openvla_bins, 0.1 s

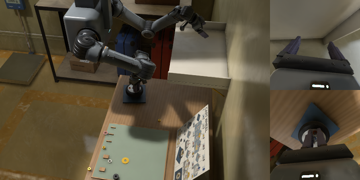R 11 -3 2011, 2 73 69, -67 52 -53, 18. L 441 -383 1841, 66 32 68, -5 -88 47, 94. Base. Camera 1459, -2 -73 -69

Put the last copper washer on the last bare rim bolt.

128 128 128 128 128 128 82 128 128 128 128 128 128 255 128 128 128
